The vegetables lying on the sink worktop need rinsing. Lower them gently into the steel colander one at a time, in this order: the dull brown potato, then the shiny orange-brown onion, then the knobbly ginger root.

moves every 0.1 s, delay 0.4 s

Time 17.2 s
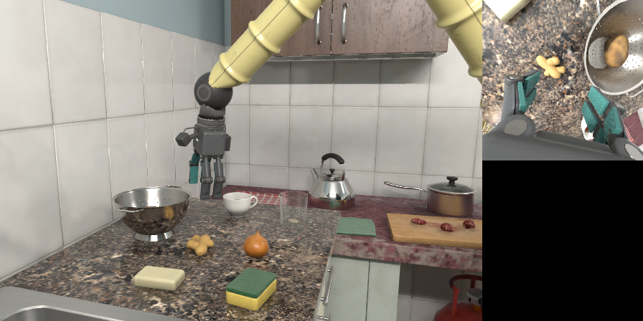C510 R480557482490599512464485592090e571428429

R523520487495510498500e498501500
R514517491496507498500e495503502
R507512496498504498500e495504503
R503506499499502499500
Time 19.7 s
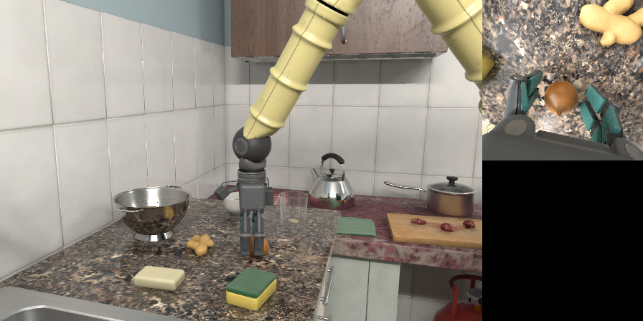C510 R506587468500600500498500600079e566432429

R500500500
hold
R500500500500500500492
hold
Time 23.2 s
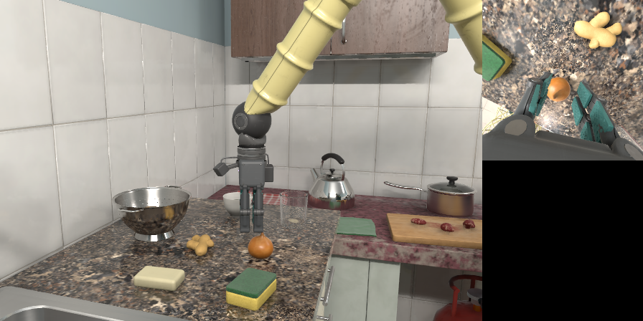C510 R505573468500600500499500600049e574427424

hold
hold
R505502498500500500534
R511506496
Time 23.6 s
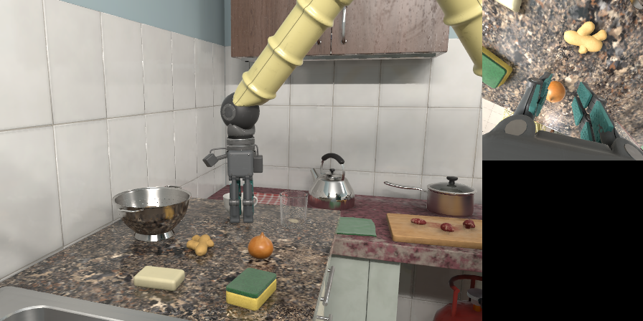C510 R500569471503600499505501600049e572428423

R517511494501500501500
R519516493501500502500
R515523494501500502500
R509527497
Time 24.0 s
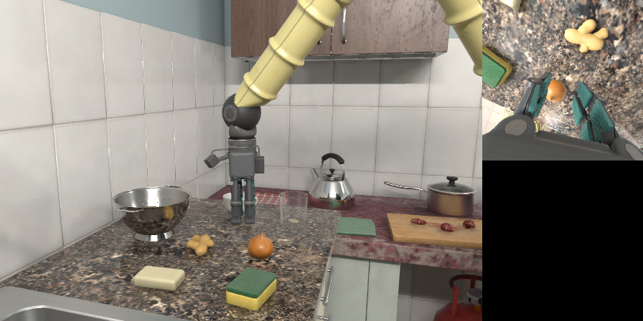C510 R502570470503600499505501600055e572428423

R504526499
R501521499
R500514500
R500509500e493506501
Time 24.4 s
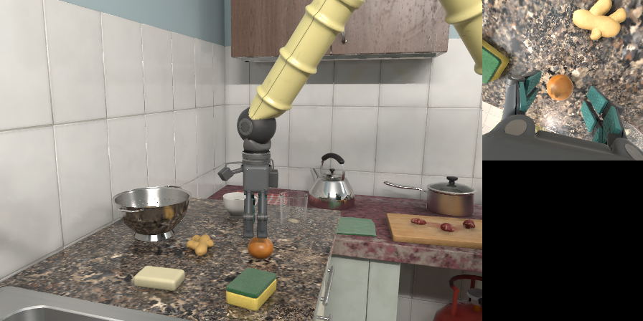C510 R509578468500600500505500600083e573427424

R500505500
hold
hold
hold
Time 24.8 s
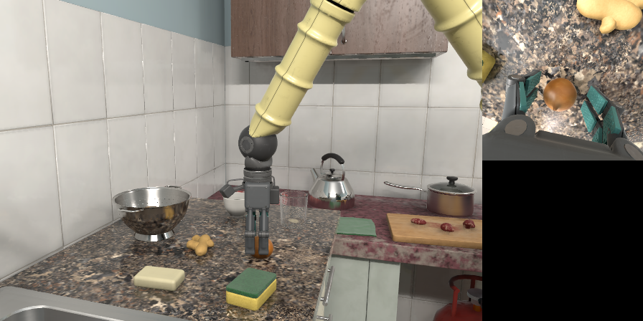C510 R509586468500600500506500600083e568431427

hold
R500500499500500500467
hold
hold
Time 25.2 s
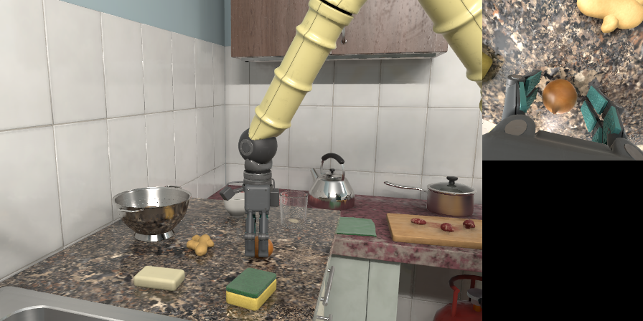C510 R509587468500600500505500600083e567432427

hold
hold
hold
R500499500500500500492
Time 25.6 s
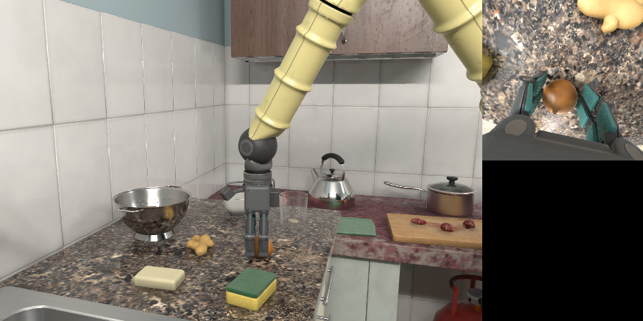C510 R509587468500600500506500600057e567432427

hold
hold
hold
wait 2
R501492499
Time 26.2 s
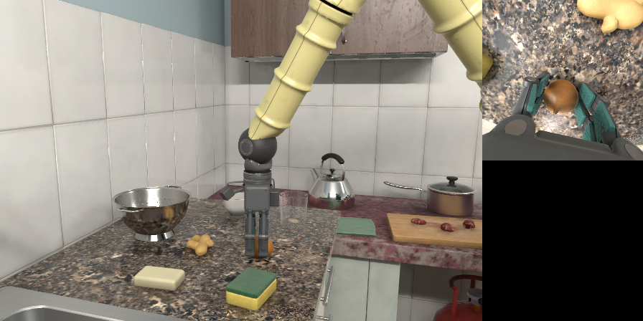C510 R509587468500600500506500600056e567432427

R501484499
R501475500
R501470500
R500474500
R500483499
R499492500
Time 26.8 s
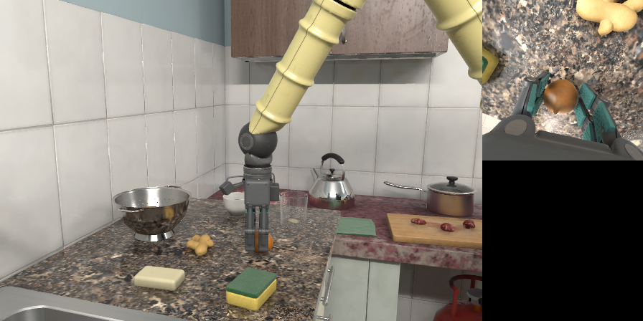C510 R509583468500600500505500600056e569430426

R500497500
hold
hold
R496494501500502500500
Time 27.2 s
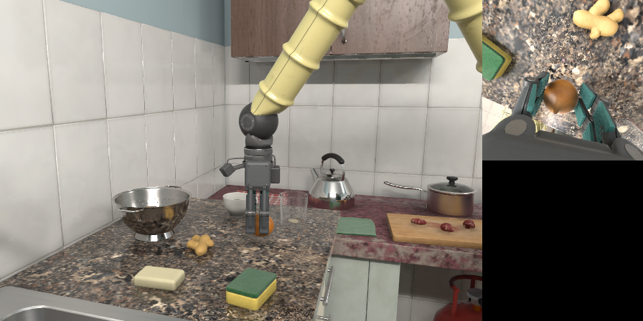C510 R509574468500600500505500600056e575426423

R491488504500504500500
R481484509500506500500e496505492
R471482514500509501500
R462483518500511500500
R458485521500512500500
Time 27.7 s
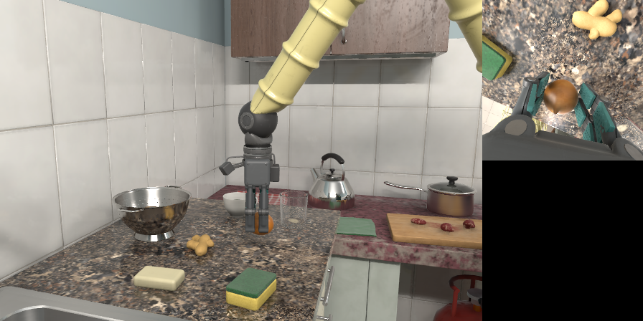C510 R508572468500600500507500600056e576425422

R456486522500512501500
R457487521500512501500e476521504
R456488521501513501500e474524505
R455489521501513501500e474524509
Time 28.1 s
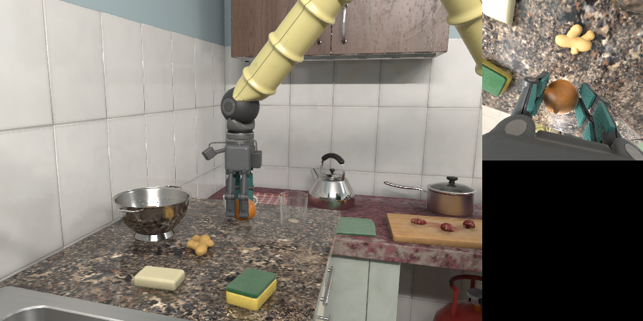C510 R497565474500600500519500598056e572429421

R455491522500512501500e473525513
R456492522500512501500
R459495520500511501500
R464497517500510501500
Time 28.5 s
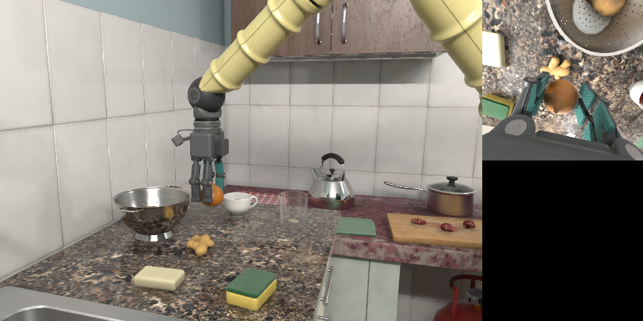C510 R478559483500600500537500593056e561439423

R470499514500508501500
R477502511500506501500
R485504507500505501500
R492505504500503501500
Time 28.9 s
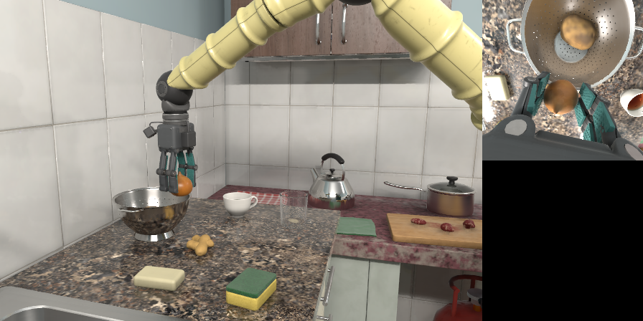C510 R458556493501600500553499585056e549450429

R497502501
R500500500500501500500
hold
hold
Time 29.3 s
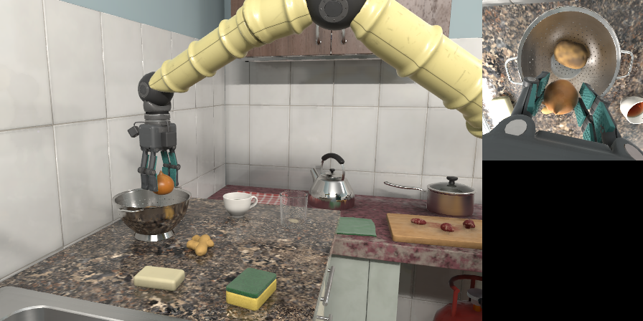C510 R448557498501600500562500578056e543459435

R501505500
R502511500e497506498
R502519501e495510498
R501525500
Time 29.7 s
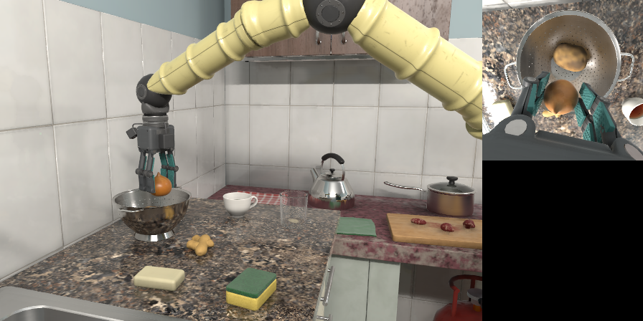C510 R447558498500600500563500577056e542460436

R501527501
R501524501
R501519500
R501515499
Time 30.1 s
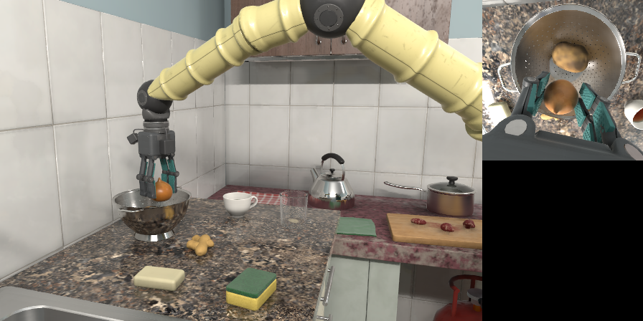C510 R447562499500600500563500578056e540462435

R501511499
R501508500
R501506500
R501504499
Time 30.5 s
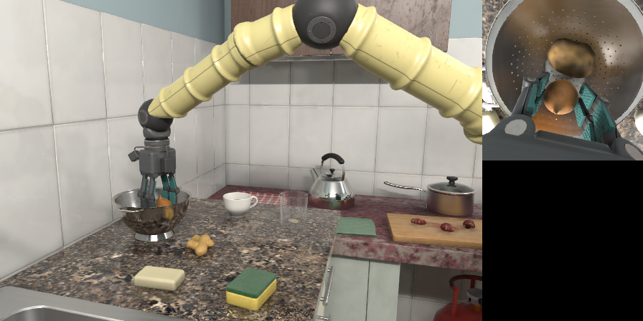C510 R447574499500600500563500577056e538467437

hold
hold
hold
hold
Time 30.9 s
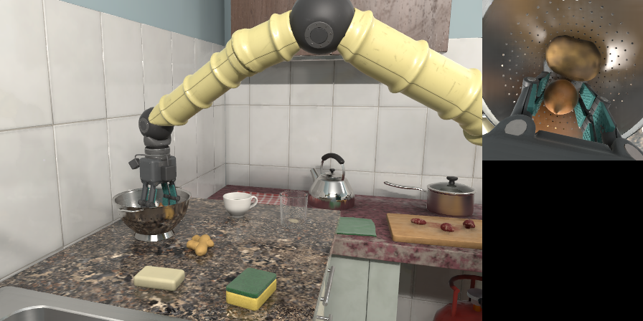C510 R447579499500600500563500578056e537469437

hold
R501498500
hold
R501498499
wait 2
R501499500500500500515
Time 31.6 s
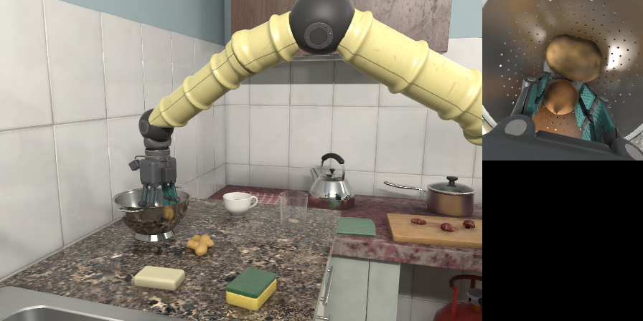C510 R447579499500600500563500578056e537469437

R501499500500500500511
hold
hold
hold
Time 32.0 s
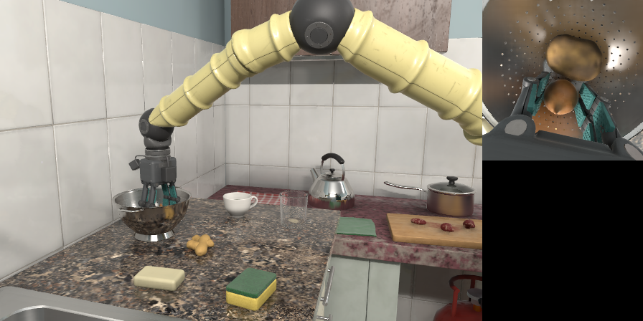C510 R447579499500600500563500578057e537469437

hold
R500492499
R501482499e504493496
R503469498e508486493
R506461496e512480492
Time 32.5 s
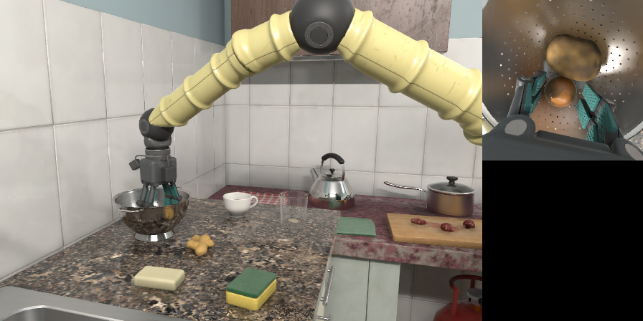C510 R447579499500600500563500578068e537469437

R512459490500505500500
R520462485500510500509
R527471479500514500500
R532480476500517500515
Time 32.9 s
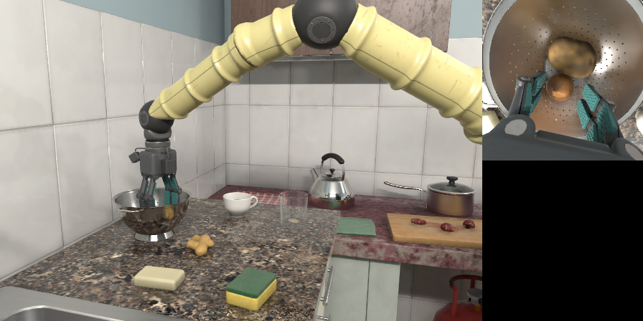C510 R448572499500600500563500578068e539465436

R534494473500518499500e519487461
R534507474500517499507e515494461
R529521477500517499500
R525531481500518499507
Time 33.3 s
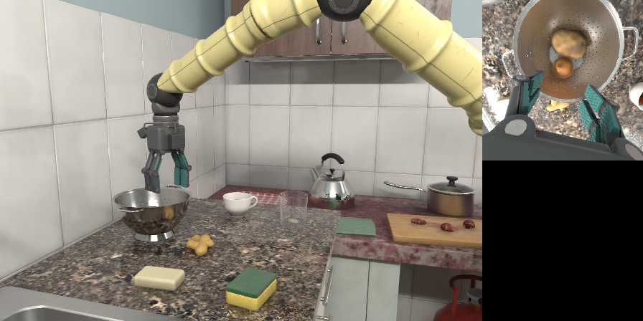C510 R455556493499600500573500569077e547454427

R518538487500517499500
R513539491500516500500
R508535494500514500500e490519489
R504529497500512500500e490519492
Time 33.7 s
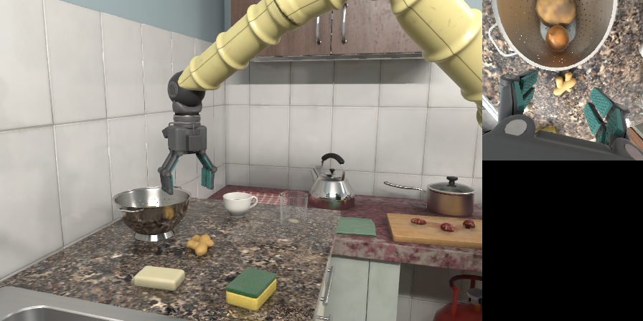C510 R469558482499600500588500547091e554450412

R502520498500508500500
R501513499500505500500
R501506500
hold
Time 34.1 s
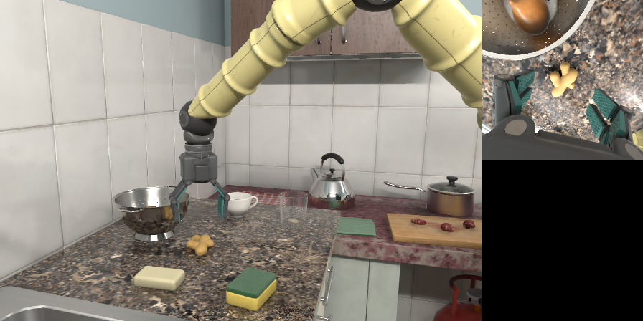C510 R475575478500600500597500525098e551456406

hold
hold
R500505501500500500494
R500511501500500500488
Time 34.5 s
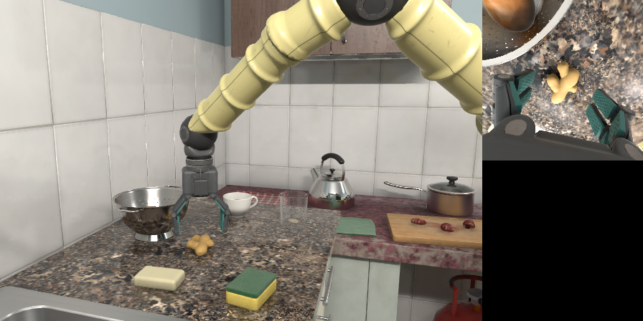C510 R476581478500600500599500516098e549461405

R500516501
R500515500
R500512500
R501508500
R501504500
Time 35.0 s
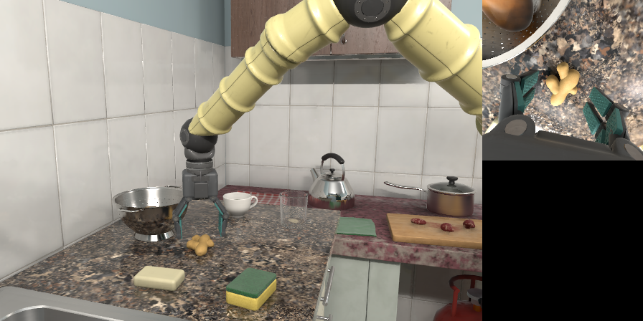C510 R476584478500600500599500516086e548462405

hold
hold
R500499500500500500464
hold
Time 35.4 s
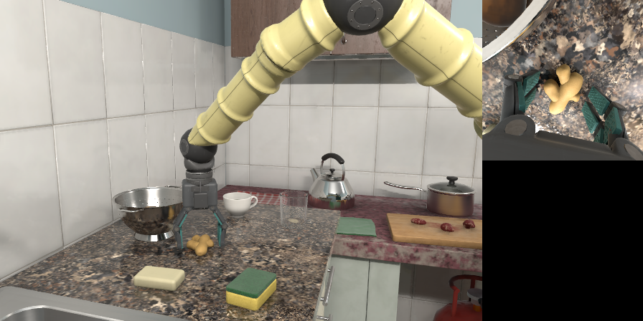C510 R475589478500600500599500516086e546464407

hold
hold
hold
hold
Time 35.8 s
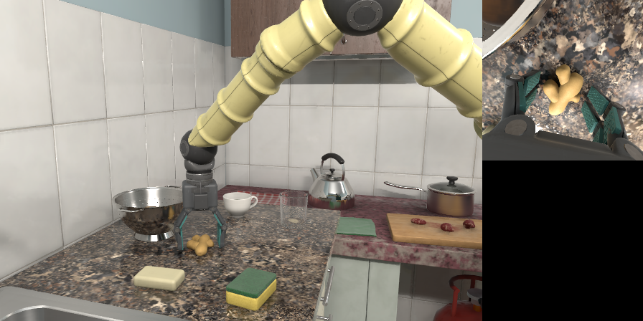C510 R475589478500600500599500516077e546464407

R501494499e502499496
R501487499e504496495
R501479499e507491496
R501476500e508490497
R500479500
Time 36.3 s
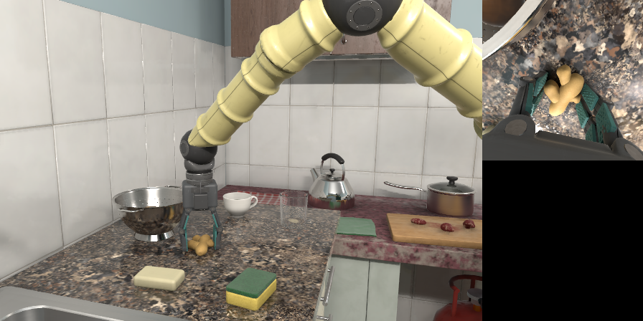C510 R475589478500600500599500516064e546464407

R500485499
R500493499
hold
hold
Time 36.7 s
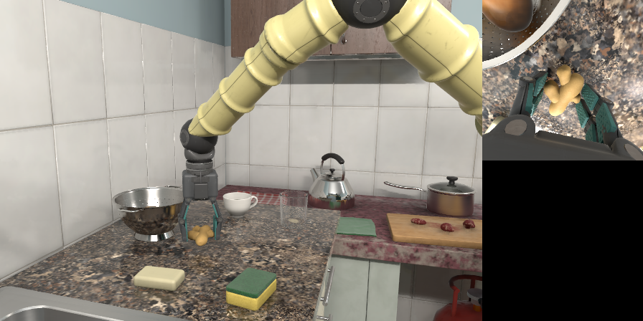C510 R476582478500600500599500517064e548461405

hold
hold
hold
R500500500
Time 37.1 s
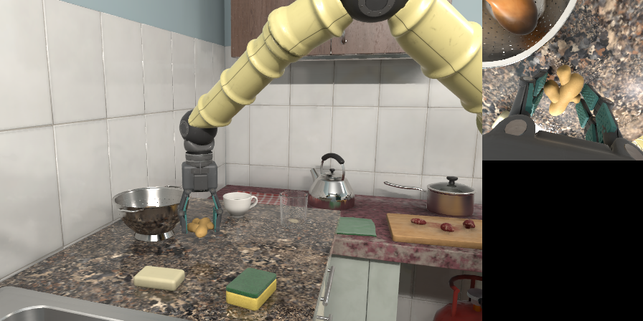C510 R475578478500600500599500516064e550459405

hold
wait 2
R501490500500498500500
R500480500500496500500
R497468502500493500500
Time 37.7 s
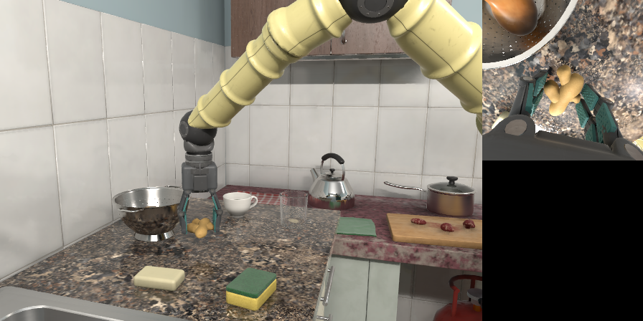C510 R475579478500600500599500516064e549460405

R493459505500491500500e509484505
R485455511500489500500e505487511
R478459516500488500500
R472471522500489500500
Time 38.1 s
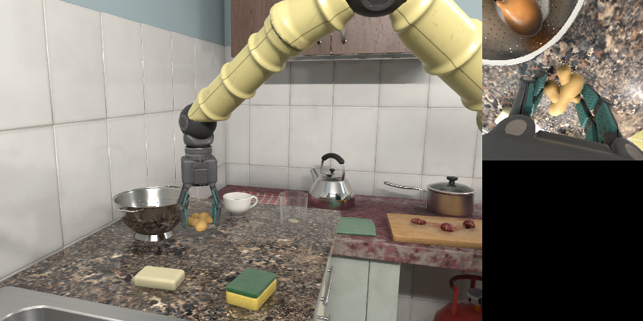C510 R475573478500600500598500521064e551457405

R468482525500490500500
R467492524500491500500
R468499523500491501500e482516529
R472504521500491501500
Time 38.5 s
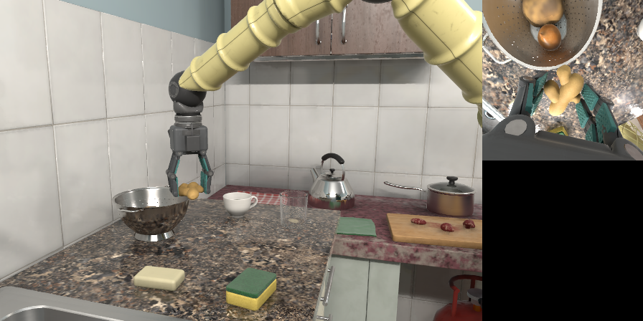C510 R467555484500600500593500537064e553451410

R475506519500492501500
R478507517500494501500
R481508515500494501500
R484508512500495501500
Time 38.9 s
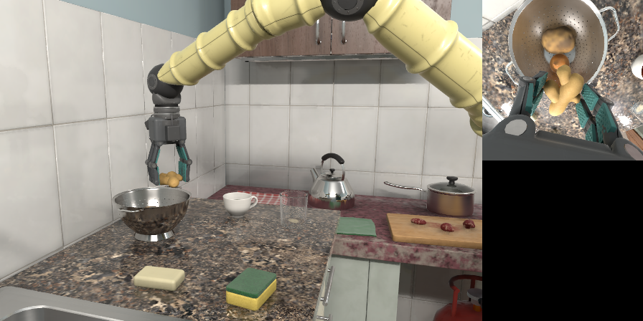C510 R454553494501600500587499549064e546456424

R486508510500495501500
R489507508500496501500
R491506507500497500500
R494505504500498500500
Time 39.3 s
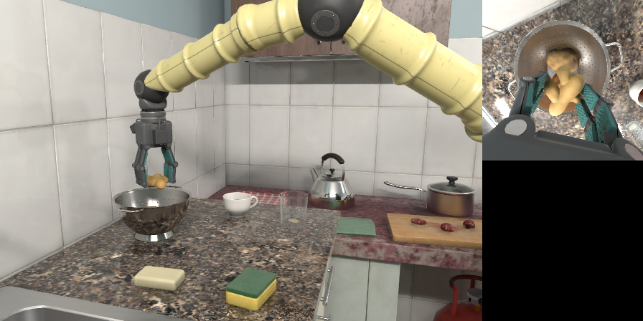C510 R444556502501600500582500558064e540463435

R496504502501498501500
hold
R501499499500500500500
R501498499
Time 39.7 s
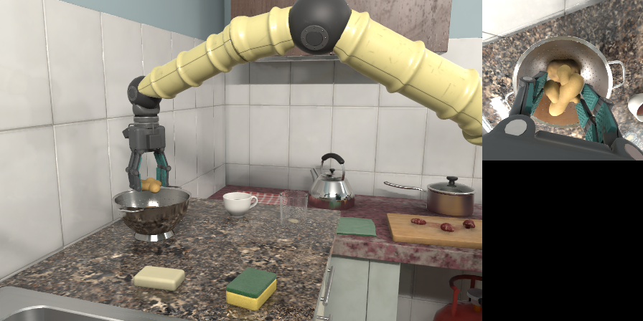C510 R440559505501600500579500562064e537468442

hold
R500500499
R502506499e498504496
R502512499
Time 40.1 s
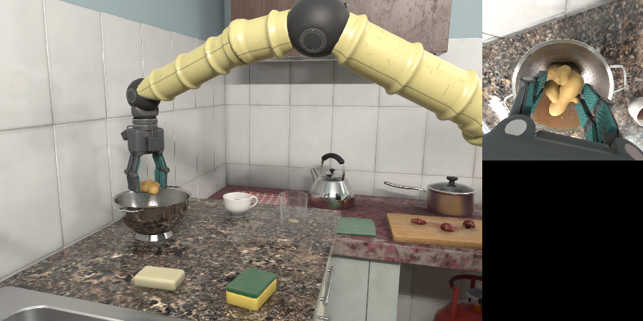C510 R439560506500600500578500563064e536470442

R502517500
R502519500
R502515500
R502509499
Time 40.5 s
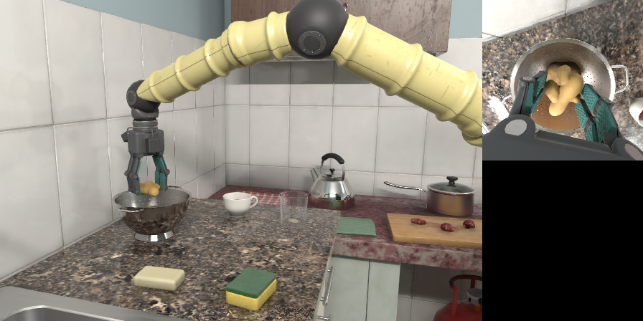C510 R439562506500600500578500563064e536470442

R502505499
R501504499
hold
hold
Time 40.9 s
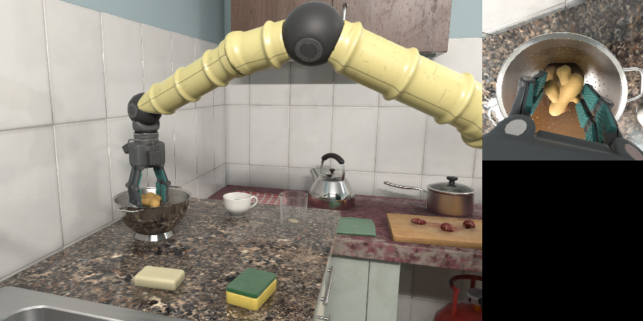C510 R439570506500600500578500563064e534473442

R501500500
hold
R500500500500500500514
R500500499500500500512
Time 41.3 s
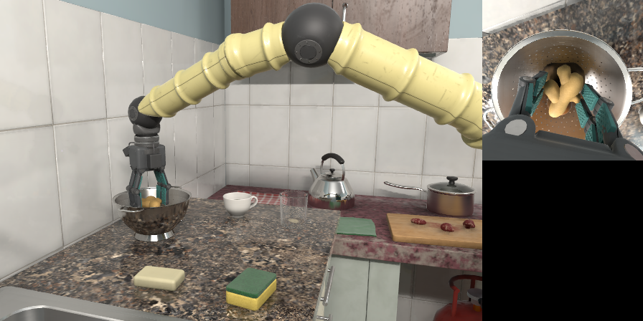C510 R439571506500600500578500563064e534474442

hold
hold
R501498499
R501494500
R501488500
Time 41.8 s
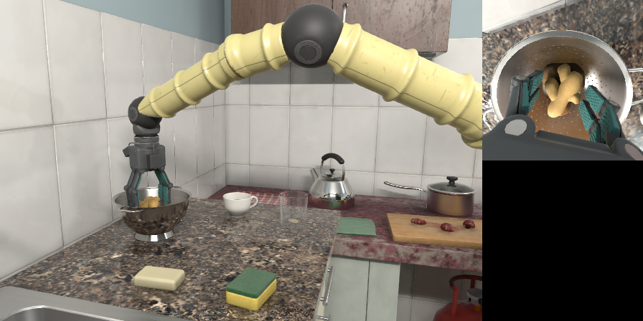C510 R439572506500600500578500563076e534474442

R501479499
R501472499e506490496
R503465498
R506460497500500500512
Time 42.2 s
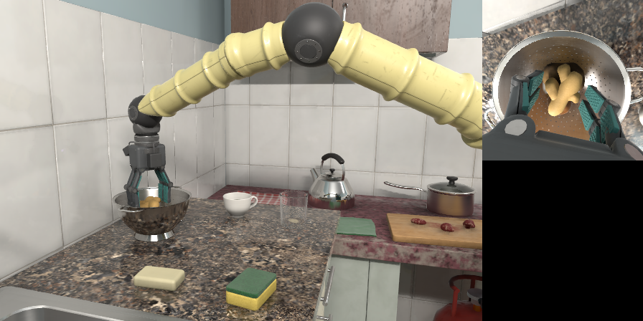C510 R439570506500600500578500563076e534474442

R512455497
R519454494500500500520
R527457491e522468481
R535464489501500500528
